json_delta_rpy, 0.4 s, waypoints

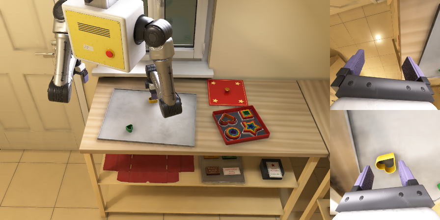R 252 -101 59, 0 0 -100, -82 -57 0, 63. L 111 324 148, 0 0 -100, 0 -100 0, 94. Base. Camera -1067 -747 1319, 66 29 -69, 40 -92 0

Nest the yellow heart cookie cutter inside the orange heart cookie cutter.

{"right": {"position": {"x": -0.2, "y": -0.7, "z": -24.6}}, "left": {"position": {"x": 0.2, "y": 0.1, "z": 0.2}}}
